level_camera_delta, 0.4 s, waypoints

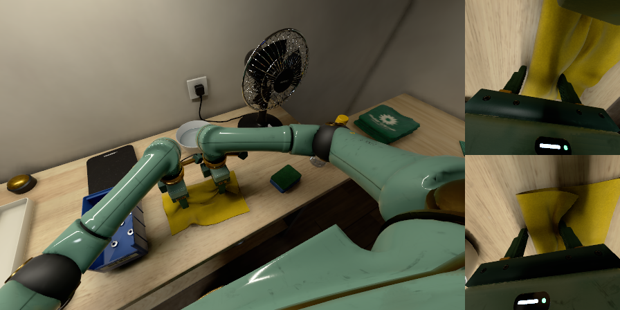R -51 538 328, 0 100 0, 42 0 -91, 62. L -166 537 276, 0 100 0, 43 1 -90, 62. Base. Head -25 50. Camera 555, 0 77 64, 100 0 0

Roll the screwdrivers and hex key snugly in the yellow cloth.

R501500501500499501499 L500493501519500509508 B500500500
